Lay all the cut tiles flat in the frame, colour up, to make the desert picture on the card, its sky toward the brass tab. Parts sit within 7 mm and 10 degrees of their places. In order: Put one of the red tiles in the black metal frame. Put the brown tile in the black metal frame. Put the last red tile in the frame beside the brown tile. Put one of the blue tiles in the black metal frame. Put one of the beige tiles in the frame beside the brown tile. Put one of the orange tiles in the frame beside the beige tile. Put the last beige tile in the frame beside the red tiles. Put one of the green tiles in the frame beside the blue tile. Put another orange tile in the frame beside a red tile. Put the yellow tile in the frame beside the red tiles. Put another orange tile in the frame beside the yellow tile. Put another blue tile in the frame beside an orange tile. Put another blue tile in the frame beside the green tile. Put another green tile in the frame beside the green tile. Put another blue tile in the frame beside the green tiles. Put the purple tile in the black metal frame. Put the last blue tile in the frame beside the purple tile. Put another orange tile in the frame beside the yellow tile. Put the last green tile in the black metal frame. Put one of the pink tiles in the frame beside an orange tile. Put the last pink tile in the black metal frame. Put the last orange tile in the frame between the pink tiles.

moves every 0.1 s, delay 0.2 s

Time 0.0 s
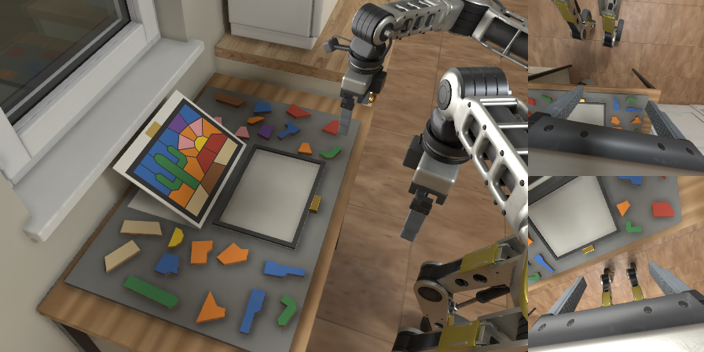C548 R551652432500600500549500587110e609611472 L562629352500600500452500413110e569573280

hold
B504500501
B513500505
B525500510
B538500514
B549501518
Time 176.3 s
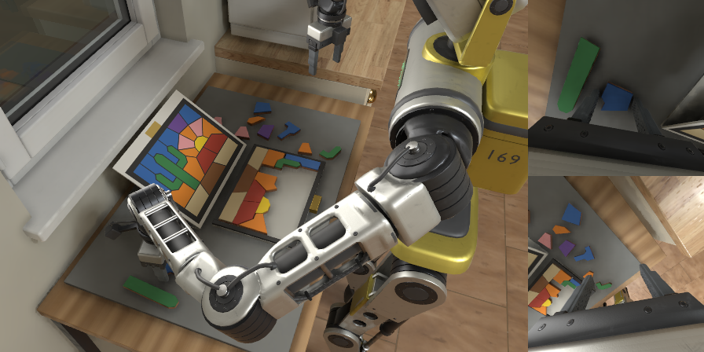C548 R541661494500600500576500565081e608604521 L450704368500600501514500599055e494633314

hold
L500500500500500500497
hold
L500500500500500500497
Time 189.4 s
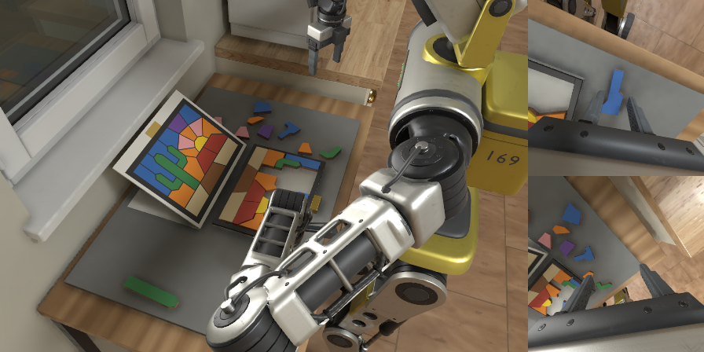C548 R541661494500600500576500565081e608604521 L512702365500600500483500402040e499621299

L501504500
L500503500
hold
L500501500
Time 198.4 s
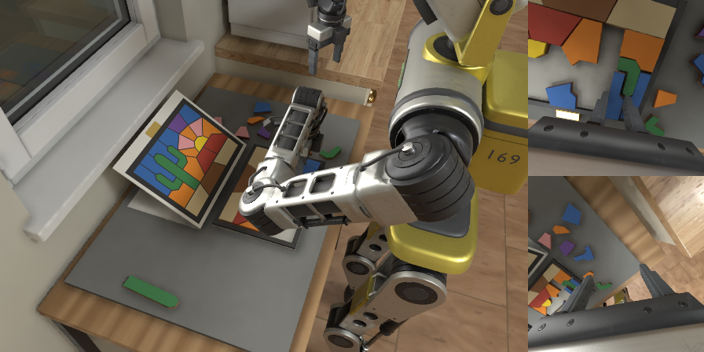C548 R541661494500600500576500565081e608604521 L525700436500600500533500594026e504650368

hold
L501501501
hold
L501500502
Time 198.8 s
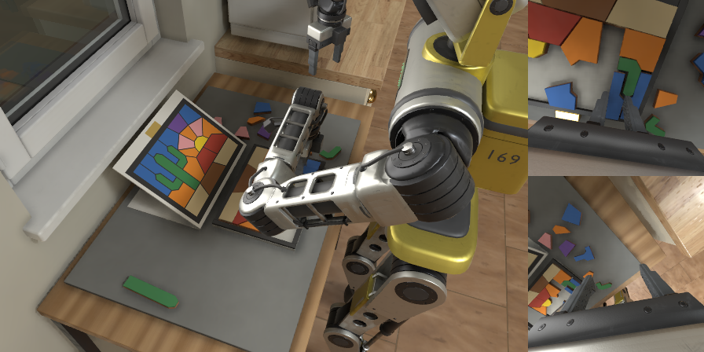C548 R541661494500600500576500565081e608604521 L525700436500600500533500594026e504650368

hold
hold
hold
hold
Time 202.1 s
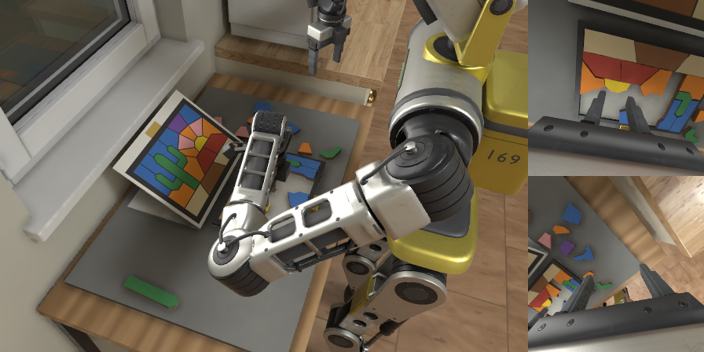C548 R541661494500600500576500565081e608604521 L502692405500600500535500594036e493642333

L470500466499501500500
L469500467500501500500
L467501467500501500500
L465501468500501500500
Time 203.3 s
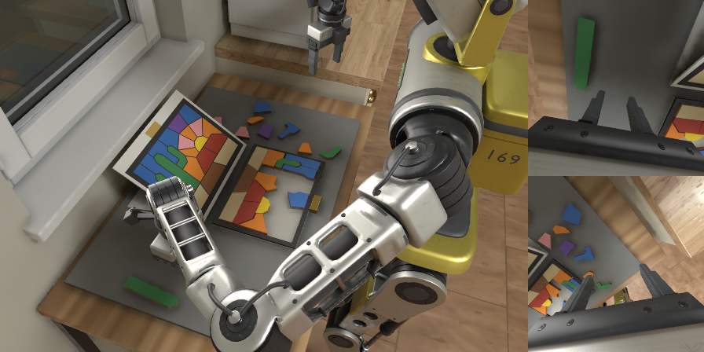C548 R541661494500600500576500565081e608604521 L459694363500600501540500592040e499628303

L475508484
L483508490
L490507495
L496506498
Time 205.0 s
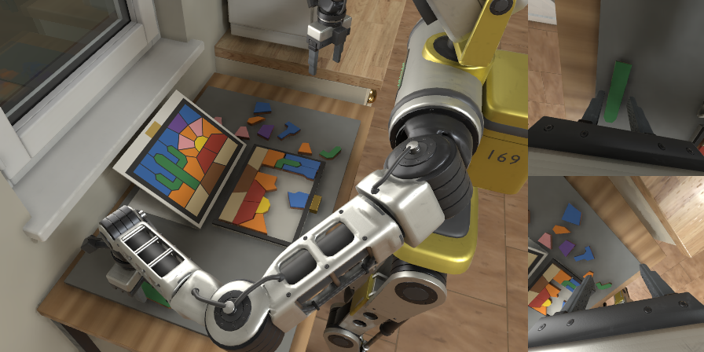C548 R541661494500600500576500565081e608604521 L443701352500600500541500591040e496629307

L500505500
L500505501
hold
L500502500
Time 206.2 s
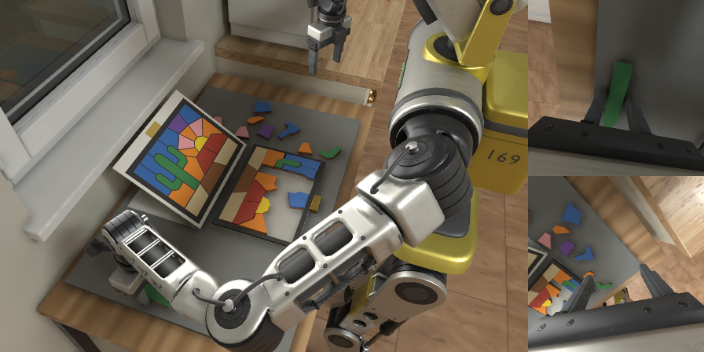C548 R541661494500600500576500565081e608604521 L443704352500600500541500591032e496631308

hold
L500500500500500500496
hold
L500500500500500500496
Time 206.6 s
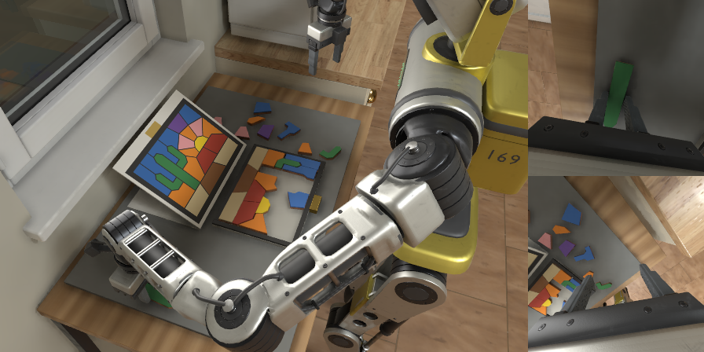C548 R541661494500600500576500565081e608604521 L443704352500600500541500591026e496631308

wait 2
L500493500
L502486501
L510482506
L521482512
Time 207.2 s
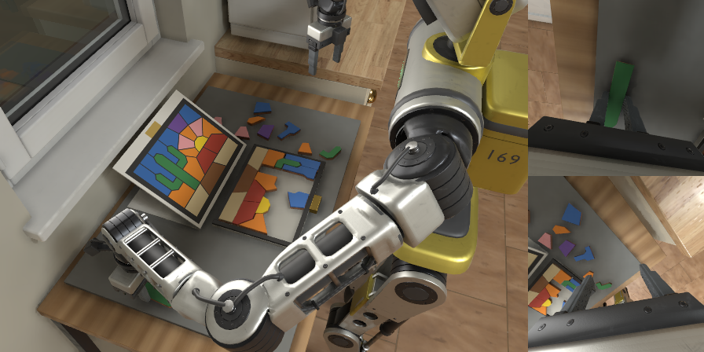C548 R541662494500600500576500565081e608604521 L443703352500600500541500591026e496630308

L531486519500499500500
L537492523
L539496527500499499500
L538496529
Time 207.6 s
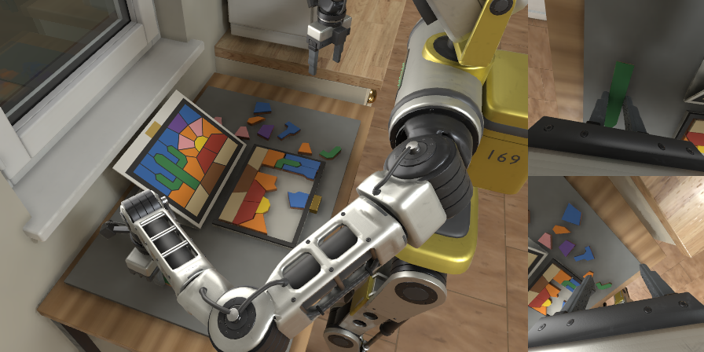C548 R541661494500600500576500565081e608604521 L453696359499600500540501591026e498628304

L537497531500499500500
L536497532500499500500
L534498532500499499500e493507516
L532499533500499499500
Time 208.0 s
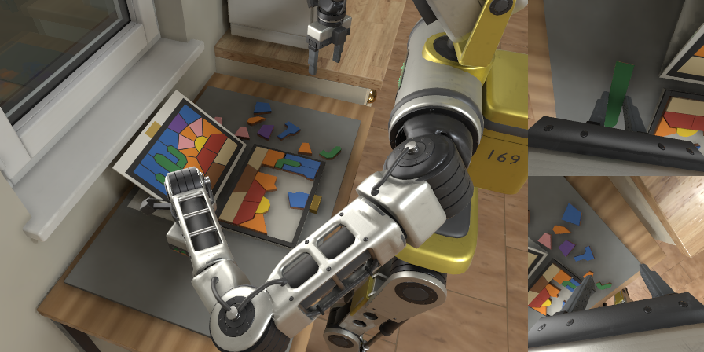C548 R541661494500600500576500565081e608604521 L469694372499600500539501592026e498630305

L530498534500498500500
L530497535
L530498535500499500500
L530499535500499500500
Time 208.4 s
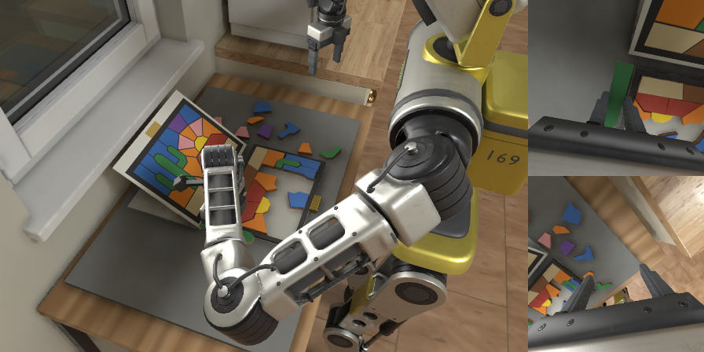C548 R541661494500600500576500565081e608604521 L483693386500600499537501593026e495634314

L529500537
L528500538501499500500
L527500538500498500500
L526500538
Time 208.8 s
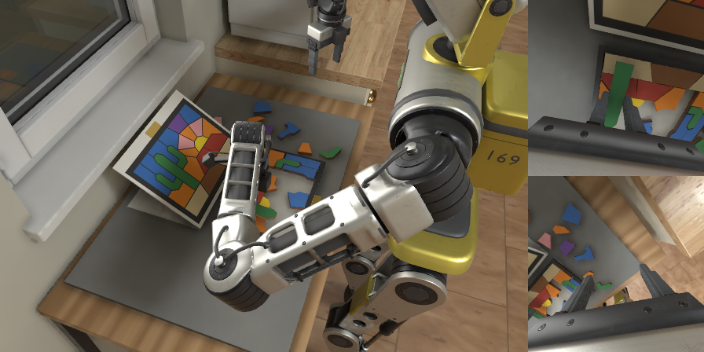C548 R541661494500600500576500565081e608604521 L495693402500600499536501593026e493640328

L525500538500499500500
L524501538501499500500
L522503537
L518505535
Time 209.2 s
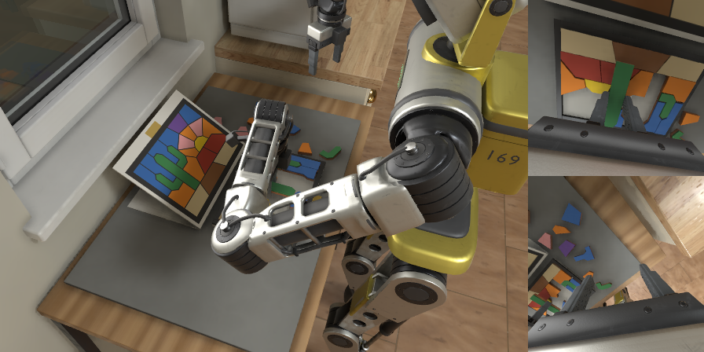C548 R541661494500600500576500565081e608604521 L506693418499600499534501594026e494644346

L513507527
L509508518
L504507509
L501506504
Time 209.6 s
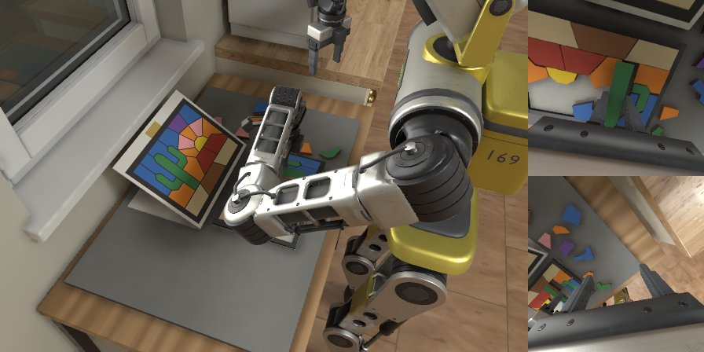C548 R541662494500600500576500565081e608604521 L513696432500600500533500594026e497646361

L500504502
hold
hold
hold
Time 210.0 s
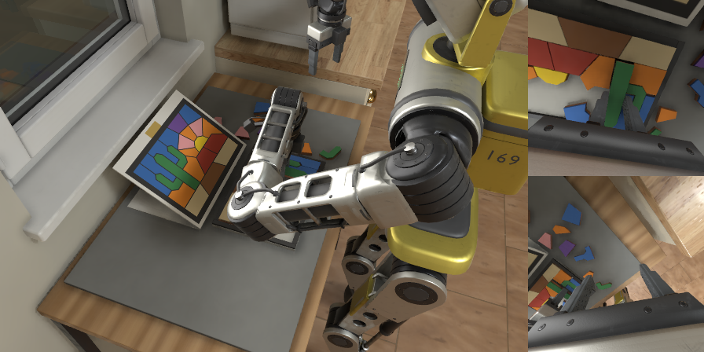C548 R541661494500600500576500565081e608604521 L513698434500600500533500594026e499647363

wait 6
L500501500499500499500
L500502500
L500502500
hold
hold
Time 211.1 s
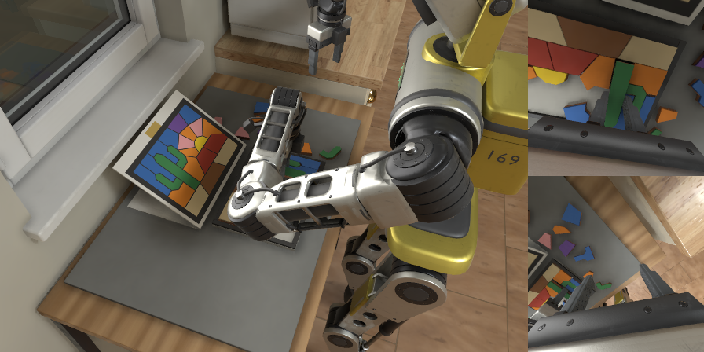C548 R541661494500600500576500565081e608604521 L513698434500600499533501594026e499647363

L500501500
hold
L500500500
hold
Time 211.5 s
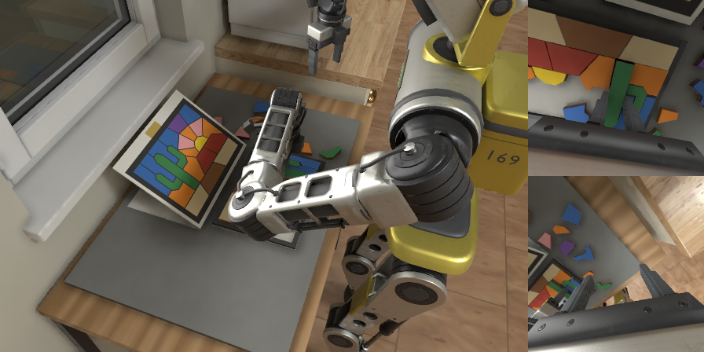C548 R541661494500600500576500565081e608604521 L513699434500600499533501594026e499647363

hold
L500500500
L500501500
L500503500
L500503500
L500502500
L500501501
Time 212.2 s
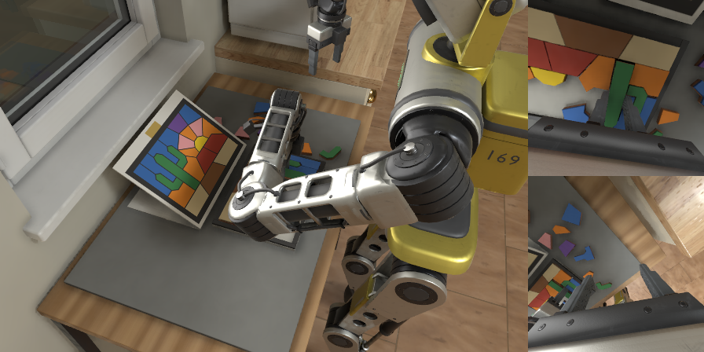C548 R541661494500600500576500565081e608604521 L513700434500600499533501594026e499647363

L500501501
L500501500
hold
L500500500
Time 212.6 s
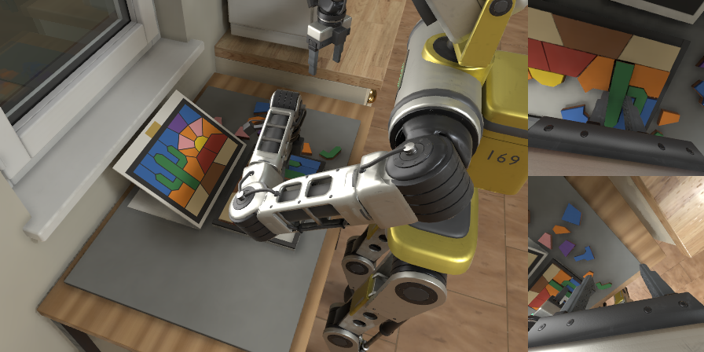C548 R541661494500600500576500565081e608604521 L513700434500600499533501594026e499648363

L500500501
hold
L499499501
hold
L499500501
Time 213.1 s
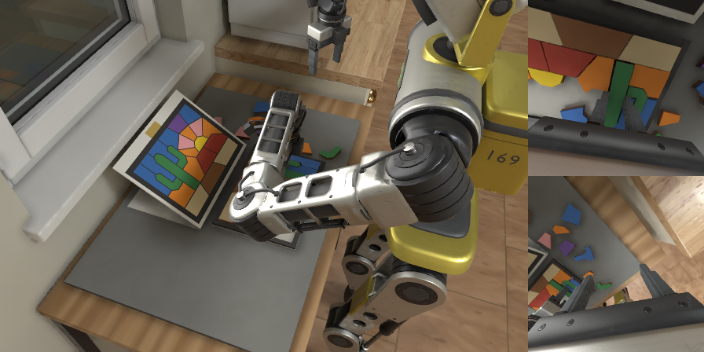C548 R541661494500600500576500565081e608604521 L513701434500600499533501594026e499648363

hold
hold
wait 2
L500500500500499501515
L500500500500499501506
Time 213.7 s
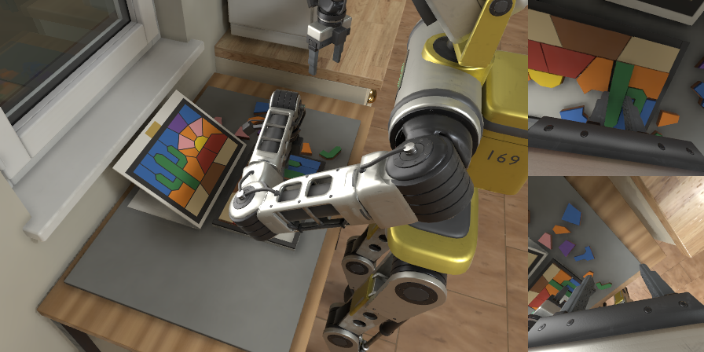C548 R541661494500600500576500565081e608604521 L513701434500600499533501594026e499648364

L500500500500500500496
hold
hold
hold
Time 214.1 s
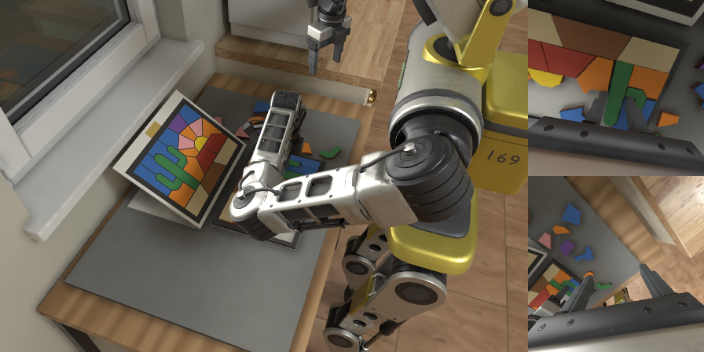C548 R541661494500600500576500565081e608604521 L513701434500600499533501594034e500648364

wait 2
R498503499 L500493500501500500503
R496506497 L499486498
R494508495 L497479488501500500496
R493508494 L495475477500501500500
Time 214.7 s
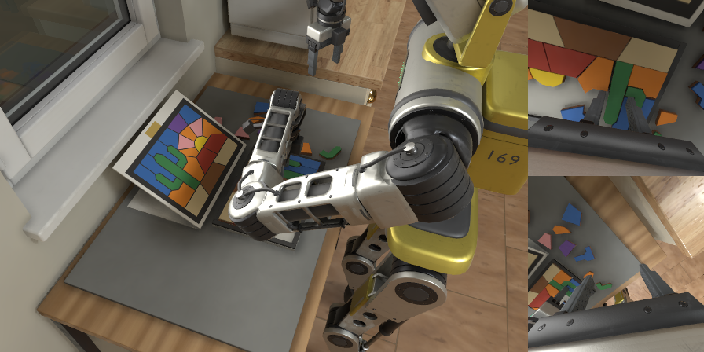C548 R541662494500600500576500565081e608604522 L513699434500600500533500595037e499647363

R491510493 L492475467
R489513492500499500500 L490479461499502500509
R487515491 L488483458499503500500e486485460
R487516491500499500500 L488485457500503500510e485479457
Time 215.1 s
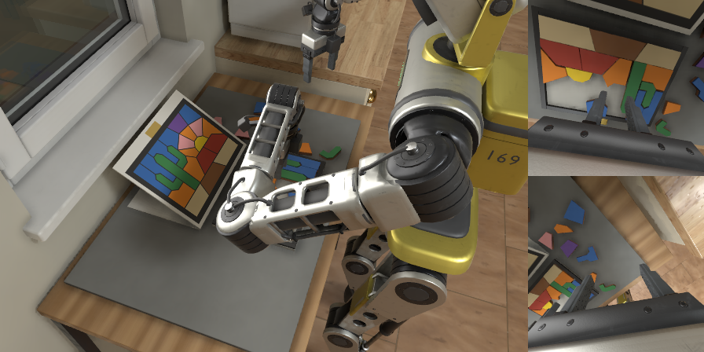C548 R537666491500600500576500566081e603607522 L510689423500600501534500594038e495644355

R487517490e481509501 L488486456500502500500
R487517489500498501500 L488486456499502499509
R486517488 L488487455499503499500
R486519488500499500504 L488488454500503500510
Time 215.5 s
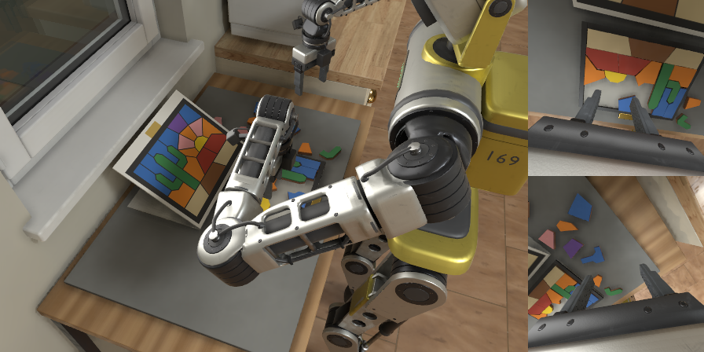C548 R532674487500600500575500567081e595612523 L506682405499600501537499593061e490638337

R487520488500499500500 L489490453500503500500
R487519489 L489490454499503500510
R488520490500499500497 L488491455499503500500
R488520491501498500500 L486491455499503500510
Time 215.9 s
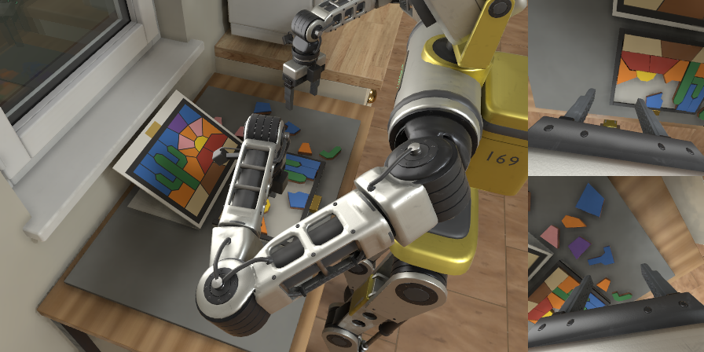C548 R526682482500600499573500568085e587617522 L501677385500600501541499591081e492631315

R489520492 L486491454500503500500e526472454
R490519494 L487491453500503500509
R493517496 L487492453
R494514496 L487494454499502500510
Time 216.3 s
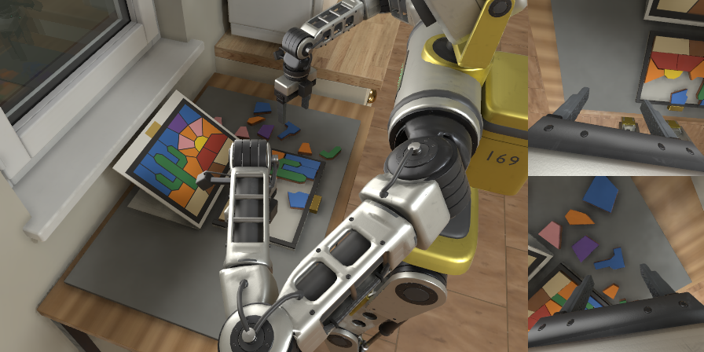C548 R521690478500600500572499570082e579623520 L495673365499600501546500589100e502621295

R496512496499499500500 L487494456499502500500
R497510497 L488495459
R498508498 L491496467500501500500
R499507499 L494498477
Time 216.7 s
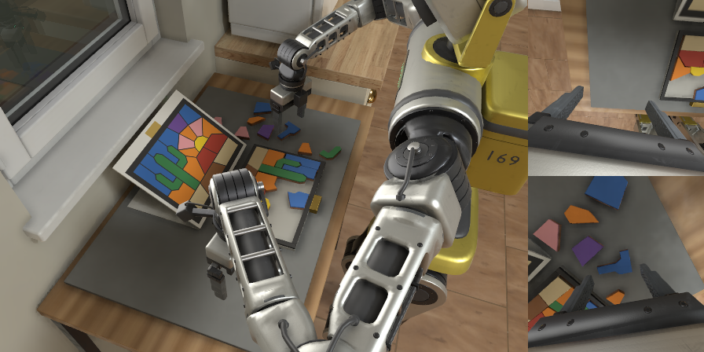C548 R519696476501600500571500570082e576626518 L490670345499600500548500588110e517610280

R500505500 L496499486
R500504500 L497500491
R500502500 L498500496
hold
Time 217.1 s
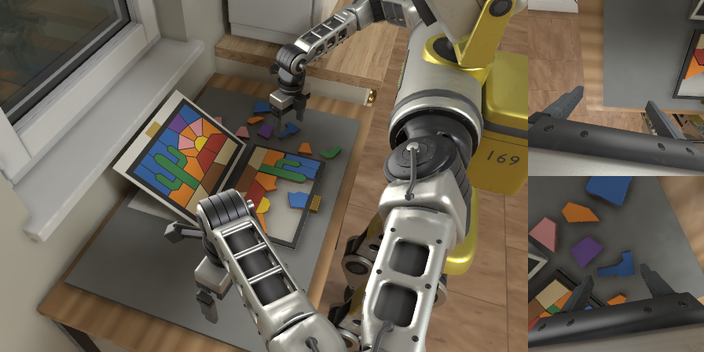C548 R518699476500600500571500570082e575628517 L488669336499600501549500587110e525604275

hold
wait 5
R500502500
R500504500501500501500
R500506499
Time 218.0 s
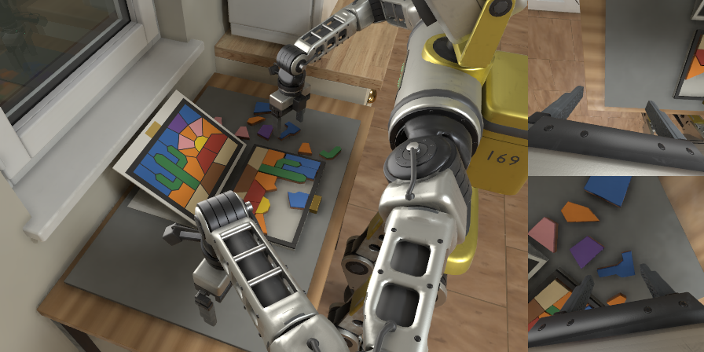C548 R518699476500600500571500570082e575628517 L487669336499600500549500587110e526604275

R500507499
R500507500
R500506500
R500504499
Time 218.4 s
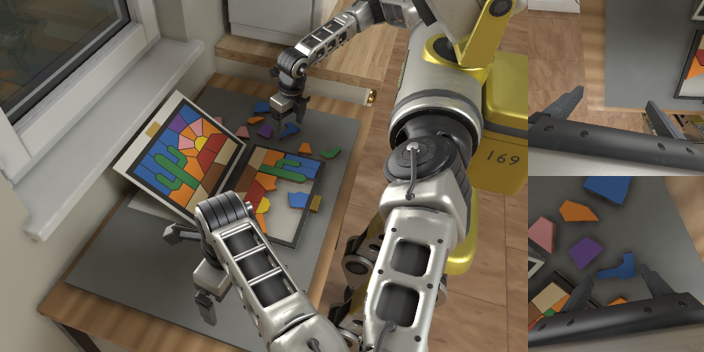C548 R518702476499600500571500570082e575629517 L487669336499600500549500587110e526604275

R500503499
R500503500
hold
R500501500
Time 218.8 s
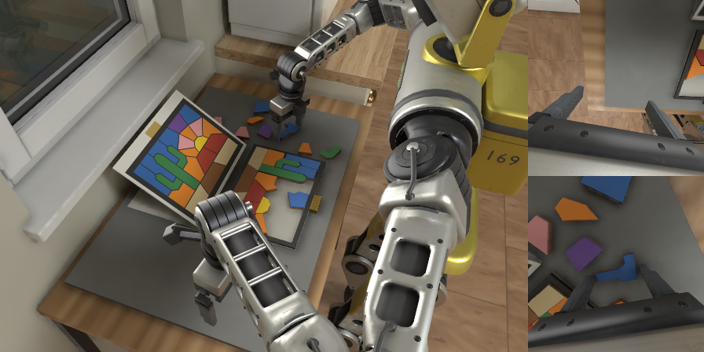C548 R518704476499600500571500570082e575630516 L487669336499600500549500587110e526604275

R500500500500500500497
hold
R500500500500500500497
hold
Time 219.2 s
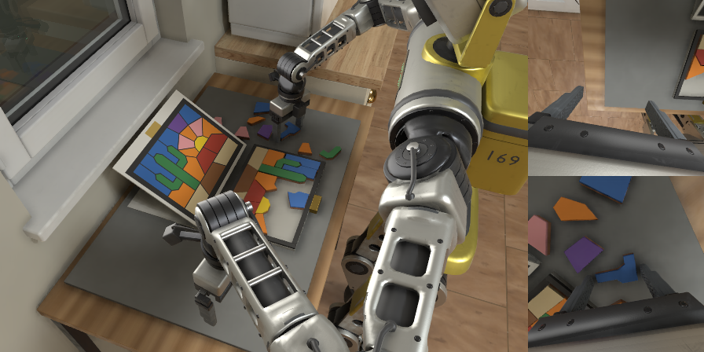C548 R518704476499600500571500570079e575630516 L487669336499600500549500587110e526604275

R500500500500500500497
hold
R500500500500500500497
hold
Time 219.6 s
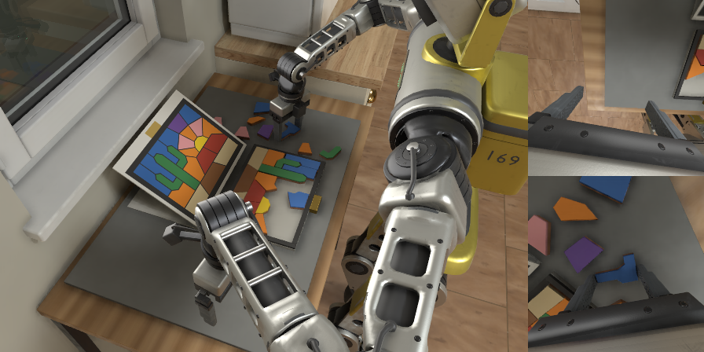C548 R518704476499600500571500570073e575630516 L487669336499600500549500587110e526604275

R500500500500500500497
hold
R500500500500500500497
hold
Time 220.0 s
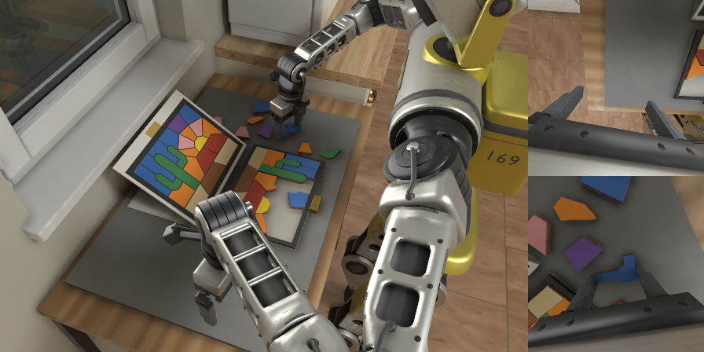C548 R518704476499600500571500570068e575630516 L487669336499600500549500587110e526604275

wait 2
R500494500
R500487499500500499500
R500483493500502499500
R501484485500505500500
R501487478500510500500
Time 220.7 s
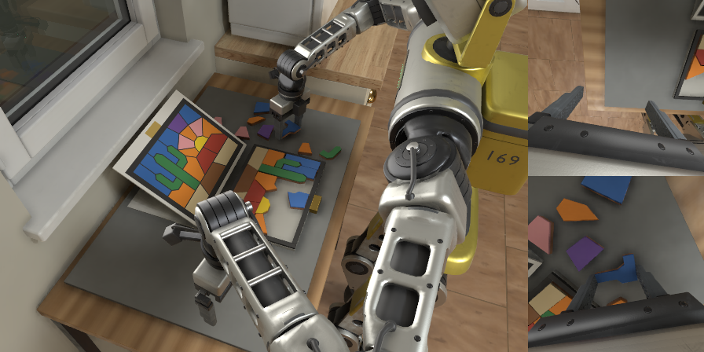C548 R518702476500600500571500570068e575629516 L487669336499600500549500587110e526604275

R502490474500515500500
R503493473500518500500
R503495473500518500500
R502497474500518500500
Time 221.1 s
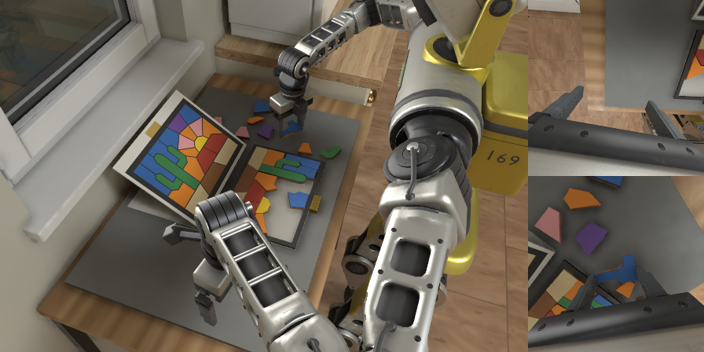C548 R519696469500600500578500562068e571630515 L488669336499600500549500587110e526604275

R501499475500519500500
R501499475500519500500
R501499475500518500500
R502499475500518500500
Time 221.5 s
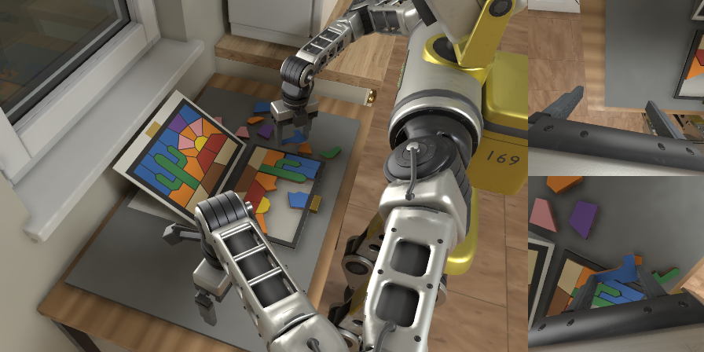C548 R520695456500600501594500535068e566635511 L487669336499600500549500587110e526604275

R502500475500519500500
R502501475500519500500
R501501475500518500500
R501501473500518500500
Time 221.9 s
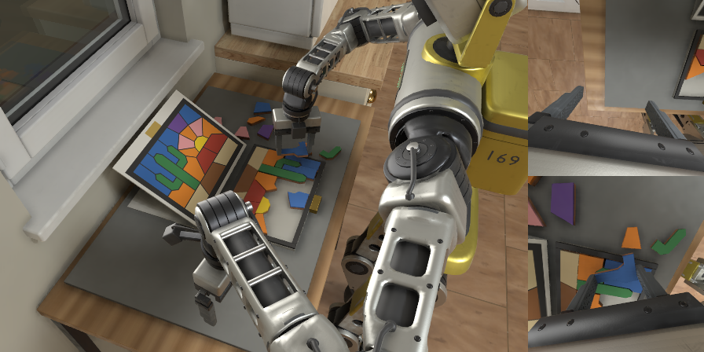C548 R521694447500600501599500512068e560640505 L487669336499600500549500587110e526604275

R501502472500518500500
R501503474500516501500
R501503478500513501500
R502505482500508500500
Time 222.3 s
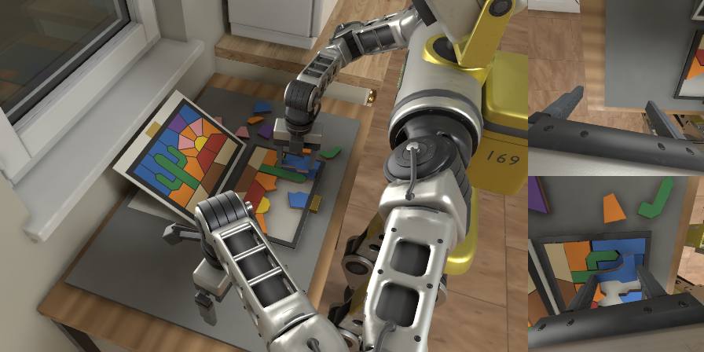C548 R521695434501600501598499481068e555646497 L487669336499600500549500587110e526604275

R502506486500504500500
R502506491
R501505495
R500503498
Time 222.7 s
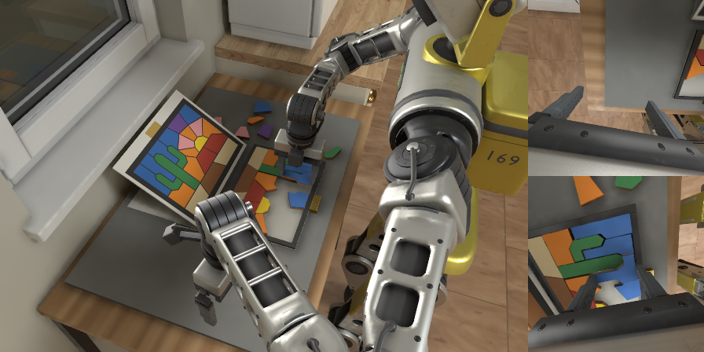C548 R522697426500600501595500468068e552651490 L487669336499600500549500587110e526604275

hold
hold
R500500500
hold
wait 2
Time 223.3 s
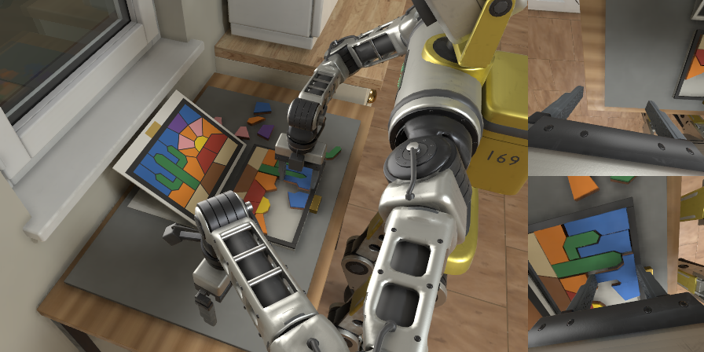C548 R522698424500600501595500468068e552651489 L487669336499600500549500587110e526604275

hold
R500501500
hold
R500501500
R500501499500501500500
hold
R501501500
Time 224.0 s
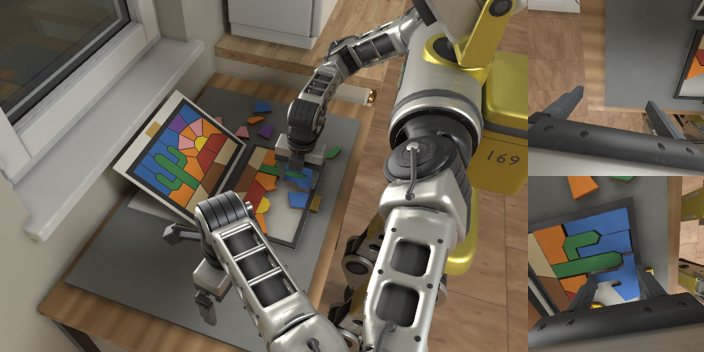C548 R522699424500600501595500468068e552652489 L487669336499600500549500587110e526604275

hold
R500500500
hold
hold
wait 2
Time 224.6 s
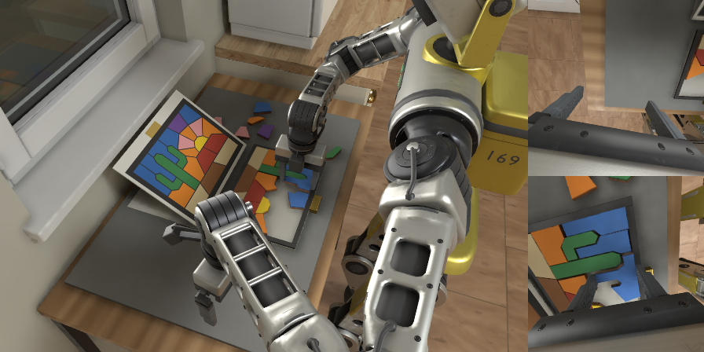C548 R522699424500600501594500467068e553652489 L487669336499600500549500587110e526604275

R500501500
R500502500
R500503500500499499500
R500504500
R500504500500500500500
R501503500
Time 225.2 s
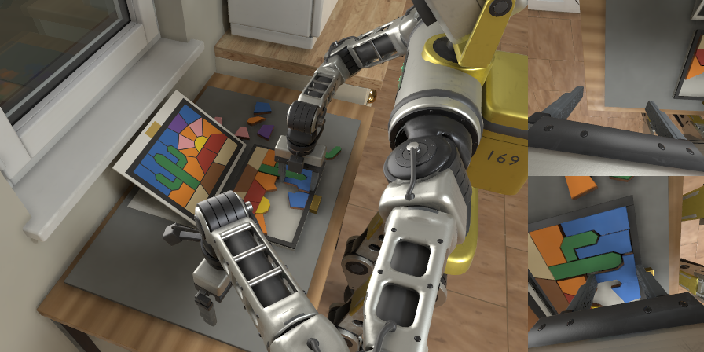C548 R522700424501600501595500468068e553652489 L487669336499600500549500587110e526604275

R500502500
R500502500
hold
hold
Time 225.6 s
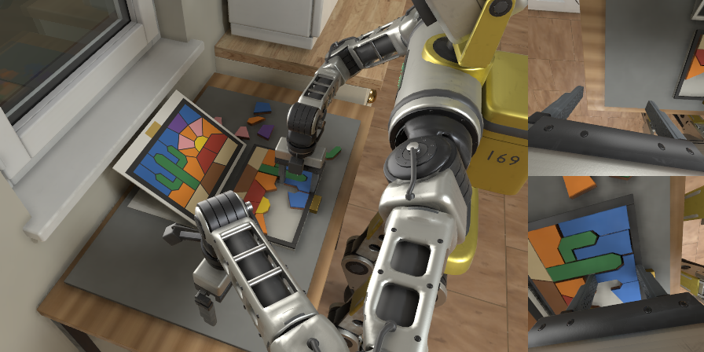C548 R522701424500600501595500467068e553652489 L487669336499600500549500587110e526604275

hold
R500500500
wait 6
R501500500
hold
hold
hold
hold
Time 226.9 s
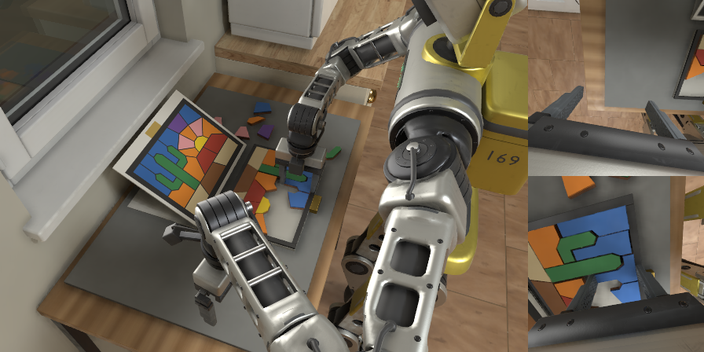C548 R523702424500600501595500467068e553652489 L487669336499600500549500587110e526604275

R500500500500500500506
hold
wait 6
R500494500
R499488501499500501500
